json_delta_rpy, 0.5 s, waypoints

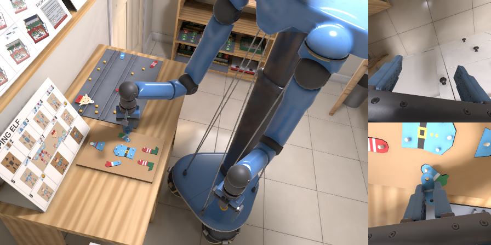R 527 -214 63, 1 -1 -100, 89 -45 2, 19. L 408 303 53, 3 1 -100, -26 97 0, 94. Base. Camera 964 578 1120, -47 -49 -74, -80 58 13

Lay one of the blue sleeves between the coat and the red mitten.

{"right": {"position": {"x": 80.1, "y": 76.4, "z": -6.2}, "rotation": {"roll": 0.3, "pitch": 0.6, "yaw": 0.5}, "grip": 0.10}, "left": {"position": {"x": 0.0, "y": 0.1, "z": -0.1}}, "base": {"forward": -0.1, "left": -0.1, "turn_left": 0.0}}
